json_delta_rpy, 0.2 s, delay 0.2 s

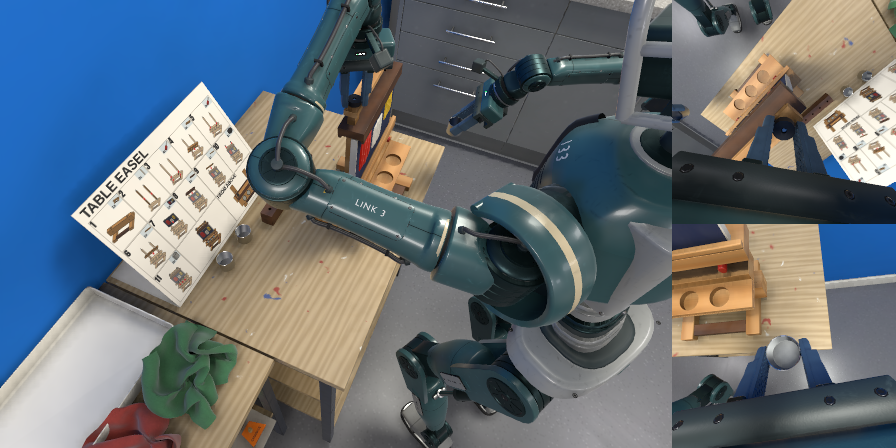R 456 -144 172, 43 38 -82, 66 -75 0, 37. L 450 182 397, 0 1 -100, 44 90 1, 25. Base. Camera -62 572 921, 47 -33 -82, -55 -83 1

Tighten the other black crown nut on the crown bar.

{"right": {"grip": 0.28}, "left": {"rotation": {"roll": -0.1, "pitch": -0.1, "yaw": 0.1}, "grip": 0.36}}
